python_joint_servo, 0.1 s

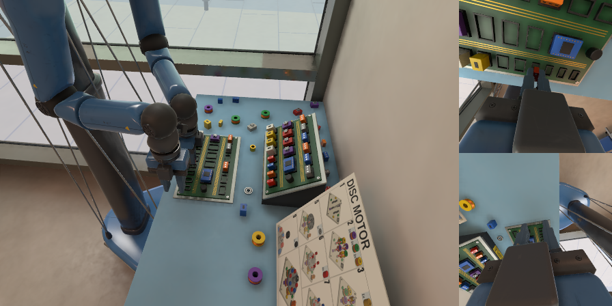R joints 19 -27 130 0 -103 71, 255 -277 167, 0 0 -100, -100 1 0, 30. L joints -60 -3 91 0 -87 60, 248 -71 54, 0 0 -100, 0 -100 0, 11. Torso joints 830. Base. Camera 452 -717 761, -8 69 -72, 99 10 0
right.servo_j([0.333, -0.473, 2.274, -0.002, -1.801, 1.244])
right.gripper.move(0.030)
left.servo_j([-1.042, -0.058, 1.580, -0.004, -1.519, 1.047])
left.gripper.move(0.011)
torso.move(0.830)
base.move(0.000, 0.000, 0.000)

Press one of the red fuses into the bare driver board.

right.servo_j([0.334, -0.473, 2.274, -0.002, -1.801, 1.243])
left.servo_j([-1.040, -0.057, 1.559, -0.003, -1.498, 1.045])
left.gripper.move(0.000)
